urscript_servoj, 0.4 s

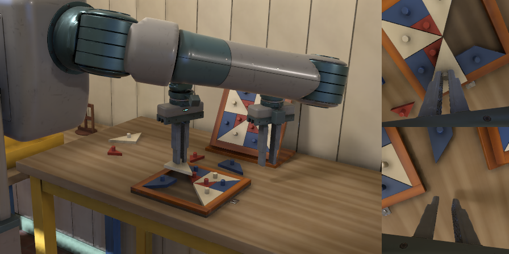R joints 77 43 -89 92 80 -82 -15, 639 -274 891, 0 0 -100, 91 -42 0, 26. L joints 72 8 -90 102 -108 91 -12, 492 -71 885, 0 0 -100, -96 28 0, 11. Torso joints 765. Base. Camera -541 -922 1423, 75 59 -31, 63 -78 3
servoj([1.3414, 0.7489, -1.5585, 1.6132, 1.3949, -1.4353, -0.2629]) # right
rq_move(204) # right
servoj([1.2633, 0.1453, -1.5742, 1.7868, -1.8858, 1.5857, -0.2139]) # left
rq_move(232) # left
set_torso([0.765])
set_base([0.000, 0.000, 0.0000])

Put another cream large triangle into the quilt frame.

servoj([1.3413, 0.7497, -1.5590, 1.6167, 1.3918, -1.4339, -0.2597]) # right
servoj([1.2405, 0.1408, -1.5939, 1.7710, -1.9118, 1.5669, -0.2185]) # left
rq_move(255) # left
set_base([0.000, 0.000, -0.0002])
